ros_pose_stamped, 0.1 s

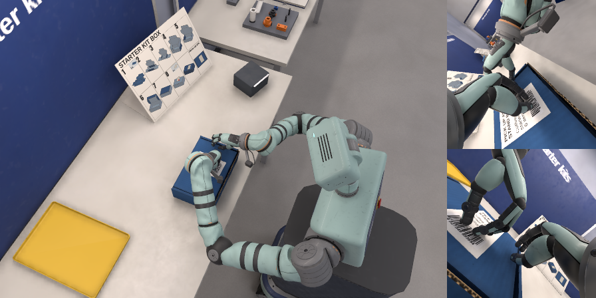R 561 -100 894, 53 4 -85, 84 6 53, 14, tips 13 27 104, 18 53 105, 3 53 105. L 533 -17 888, 1 -3 -100, -2 100 -3, 7, tips 16 -29 105, 17 -49 105, 4 -49 105. Base. Camera 234 584 2137, 21 -47 -86, -91 -41 0
right_pose: {position: {x: 0.5615, y: -0.0995, z: 0.8936}, orientation: {x: 0.657, y: 0.701, z: 0.203, w: 0.189}}
right_gripper: {position: 0.0136}
right_thumb: {thumb_x: 0.0128, thumb_y: 0.0267, thumb_z: 0.1041}
right_index: {index_x: 0.0177, index_y: 0.0532, index_z: 0.1054}
right_middle: {middle_x: 0.0031, middle_y: 0.0525, middle_z: 0.1055}
left_pose: {position: {x: 0.5326, y: -0.0173, z: 0.8877}, orientation: {x: -0.012, y: 1.000, z: -0.016, w: 0.002}}
left_gripper: {position: 0.0074}
left_thumb: {thumb_x: 0.0156, thumb_y: -0.0292, thumb_z: 0.1046}
left_index: {index_x: 0.0174, index_y: -0.0493, index_z: 0.1050}
left_middle: {middle_x: 0.0038, middle_y: -0.0491, middle_z: 0.1047}
base: {forward: 0.0000, left: 0.0000, turn_left: 0.000}

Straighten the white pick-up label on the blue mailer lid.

right_pose: {position: {x: 0.5621, y: -0.0990, z: 0.8895}, orientation: {x: 0.656, y: 0.702, z: 0.202, w: 0.189}}
right_gripper: {position: 0.0263}
right_thumb: {thumb_x: 0.0128, thumb_y: 0.0137, thumb_z: 0.1061}
right_middle: {middle_x: 0.0031, middle_y: 0.0527, middle_z: 0.1056}
left_pose: {position: {x: 0.5242, y: -0.0164, z: 0.8831}, orientation: {x: -0.012, y: 1.000, z: -0.016, w: 0.000}}
left_gripper: {position: 0.0112}
left_thumb: {thumb_x: 0.0173, thumb_y: -0.0258, thumb_z: 0.1055}
left_index: {index_x: 0.0174, index_y: -0.0494, index_z: 0.1050}
left_middle: {middle_x: 0.0038, middle_y: -0.0486, middle_z: 0.1048}
base: {forward: -0.0001, left: -0.0001, turn_left: 0.000}
